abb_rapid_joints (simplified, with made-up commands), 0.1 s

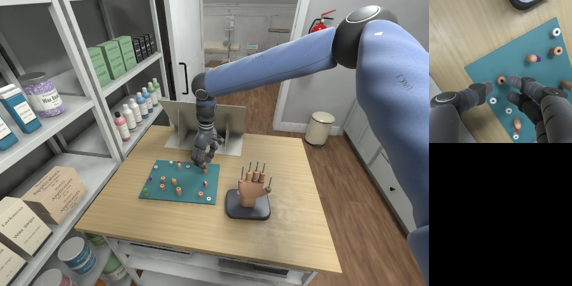R joints 106 14 -120 91 -62 18 26, 795 16 954, -5 4 -100, -78 63 6, 22, tips 0 -23 177, 15 21 178, -15 22 178. Torso joints 739. Camera 144 -6 1568, 79 -2 -62, -3 -100 0
MoveAbsJ [106.5,14.0,-120.1,91.3,-62.2,18.4,26.0], v10, fine, tool0;
g_MoveTo 21.8;
Set_thumb [0.0,-23.0,176.5];
Set_index [15.2,20.9,177.7];
Set_middle [-15.2,21.6,177.9];
Set_torso [739.4];

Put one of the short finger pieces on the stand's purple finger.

MoveAbsJ [104.8,13.9,-120.5,90.7,-61.4,17.0,25.7], v150, fine, tool0;
g_MoveTo 21.4;
Set_thumb [0.0,-22.5,176.5];
Set_index [15.2,21.0,177.6];
Set_middle [-15.2,22.1,177.9];
